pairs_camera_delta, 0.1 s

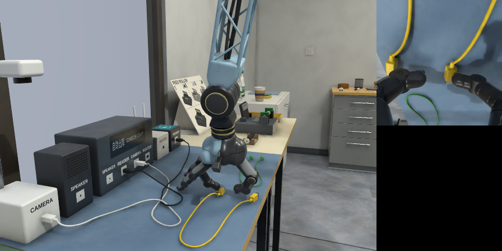R 107 177 896, 11 89 45, -93 -7 35, 37, tips 0 -32 158, 30 124 157, 0 29 160, -30 124 157. Camera 382, -1 -98 -21

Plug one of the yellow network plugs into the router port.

position x=-3 y=+1 z=-2 rotation rx=+3.7 ry=-0.4 rz=+0.7 grip=-10 thumb thumb_x=+0 thumb_y=+5 thumb_z=+0 index index_x=+0 index_y=+0 index_z=+0 middle middle_x=+0 middle_y=-5 middle_z=+0 ring ring_x=+0 ring_y=+0 ring_z=+0
